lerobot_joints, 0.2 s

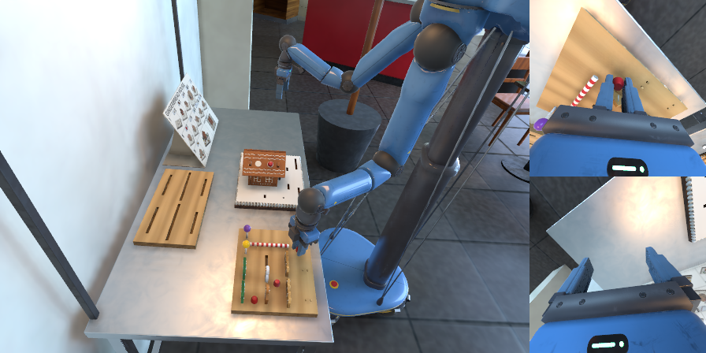R joints 4 28 88 0 -115 -4, 584 -255 239, 0 0 -100, 0 100 0, 94. L joints 52 -4 98 1 -94 -4, 284 475 61, 1 0 -100, -75 66 -1, 19. Torso joints 840. Base. Camera 243 1095 872, 21 -73 -65, -94 -33 7
{"right_j1.pos": 4.5, "right_j2.pos": 27.7, "right_j3.pos": 87.5, "right_j4.pos": 0.0, "right_j5.pos": -115.1, "right_j6.pos": -4.5, "right_grip.pos": 100, "left_j1.pos": 52.4, "left_j2.pos": -4.4, "left_j3.pos": 98.3, "left_j4.pos": 0.7, "left_j5.pos": -93.7, "left_j6.pos": -3.8, "left_grip.pos": 20, "t1.pos": 840.5, "forward.pos": 0.0, "left.pos": 0.0, "turn_left.pos": 0.0}

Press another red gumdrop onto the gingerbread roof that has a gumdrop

{"right_j1.pos": 4.5, "right_j2.pos": 27.8, "right_j3.pos": 87.5, "right_j4.pos": 0.0, "right_j5.pos": -115.1, "right_j6.pos": -4.5, "right_grip.pos": 100, "left_j1.pos": 49.3, "left_j2.pos": -4.6, "left_j3.pos": 102.9, "left_j4.pos": 4.7, "left_j5.pos": -99.0, "left_j6.pos": -2.4, "left_grip.pos": 0, "t1.pos": 840.5, "forward.pos": -0.1, "left.pos": 0.0, "turn_left.pos": 0.0}
